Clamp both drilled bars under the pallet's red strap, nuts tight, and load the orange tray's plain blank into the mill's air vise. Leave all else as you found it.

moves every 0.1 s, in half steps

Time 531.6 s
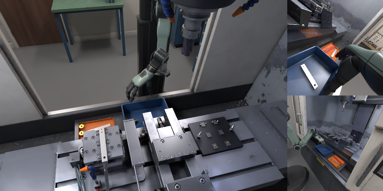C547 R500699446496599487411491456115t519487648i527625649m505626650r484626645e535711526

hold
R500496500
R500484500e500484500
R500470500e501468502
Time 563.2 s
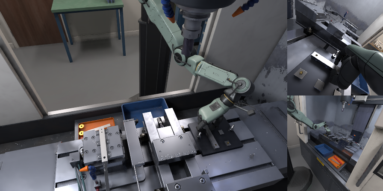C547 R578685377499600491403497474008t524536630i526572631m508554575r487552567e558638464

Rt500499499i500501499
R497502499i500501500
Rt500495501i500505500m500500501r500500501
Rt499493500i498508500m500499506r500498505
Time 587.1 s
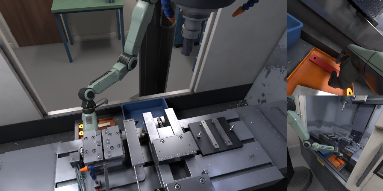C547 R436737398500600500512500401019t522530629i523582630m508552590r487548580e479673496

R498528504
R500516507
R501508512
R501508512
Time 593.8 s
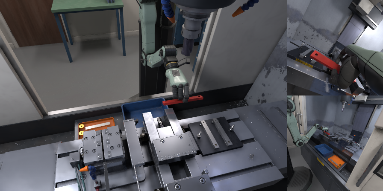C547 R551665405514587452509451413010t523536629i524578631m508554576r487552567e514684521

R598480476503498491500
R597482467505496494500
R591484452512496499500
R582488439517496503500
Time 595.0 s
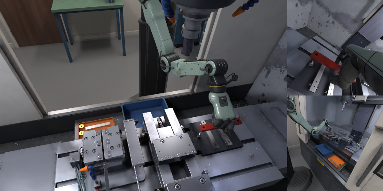C547 R588670373502600495517494402010t523537629i524578631m508554576r487552567e542656472

R496516501507500500500
R497506502
hold
hold
hold
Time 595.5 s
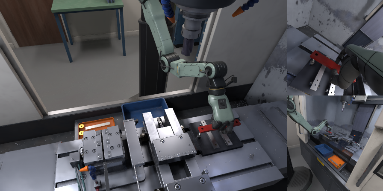C547 R588672373502600497517496402010t523537629i524578631m508554576r487552567e542656471

hold
hold
R498494501
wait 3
R499502503499498503500
R499508506498496504500
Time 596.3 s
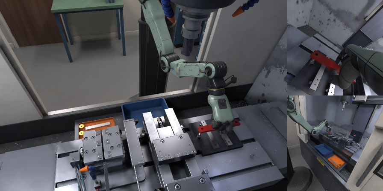C547 R588672373501600496518496402010t523537629i524578631m508554576r487552567e542656471

R499510503
R500506500
R499504498
R499504498
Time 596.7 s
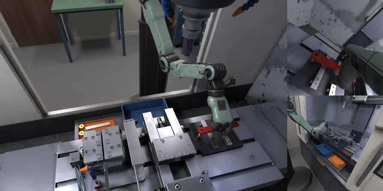C547 R588674373501600496519496402010t523537629i524578631m508554576r487552567e541657472

R498502501
R499502503
hold
R500498500
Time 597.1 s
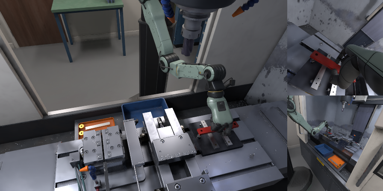C547 R588676373501600496519496402010t523537629i524578631m508554576r487552567e541657473

R500498500
hold
R499498503
hold
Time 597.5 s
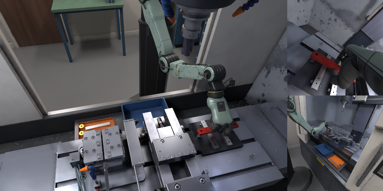C547 R588676373501600496519496402010t523537629i524578631m508554576r487552567e541658473

R499498503500502500500
hold
R498498501502500499500
R498498501
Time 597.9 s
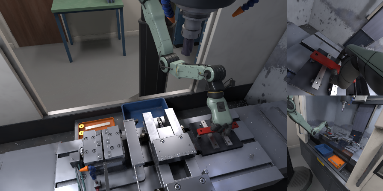C547 R588677373501600496518496402010t523537629i524578631m508554576r487552567e541658473

R498498501499498498500
hold
R498496501500500500500
hold
R500496500
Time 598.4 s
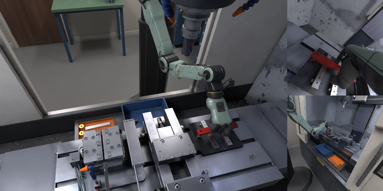C547 R587677373501600496519496402010t523537629i524578631m508554576r487552567e541658473

R500502500
R498510501499500498500
R498514501501500497500
R498512501
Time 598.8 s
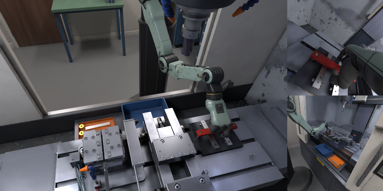C547 R587680373502600496519496402010t523537629i524578631m508554576r487552567e540659474

R500512500499500498500
R501512502499500498500
R499506503
hold
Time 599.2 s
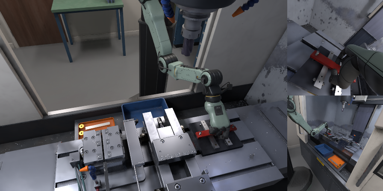C547 R588683373503600496519496402010t523537629i524578631m508554576r487552567e540660475

hold
R500500500t501510495i501490495
Rt500504499i500496499
Rt500499500i500501500
hold
Rt500499500i500501500
R498500501t500499500i500501500
Rt500497500i500503500
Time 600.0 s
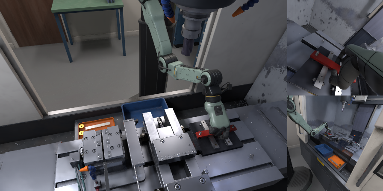C547 R588682373503600496519495402013t523535629i524580631m508554576r487552567e539660475

Rt500496500i500505499
Ri500503500m500500501r500500501
Rt500498500m500499506r500498505
R500498500i499499500m500498509r500497508
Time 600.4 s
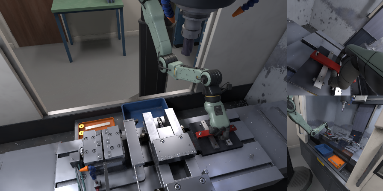C547 R587682373503600496519495402019t523531629i523584631m508553577r487551569e539660475

R500484500t499499500m500498509r500497508
R499468503499500498500m500500507r500499506
R496462515491500494500m500501505r500500504
R490462528482500491500t500499500
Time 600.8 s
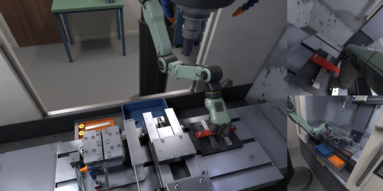C547 R587677374505600493518492402019t522530629i523583631m508552588r487548578e539661476

R487466538475502488500
R485468542472502488500r500500501
R484472537474502487500
R487476531478502489500
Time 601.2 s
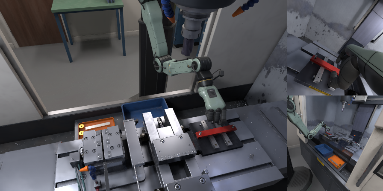C547 R585669382514595473515471406020t522529629i523583631m508553589r487548580e534671489

R491482523483502492500
R495488518488502494500
R497494509
R499498503
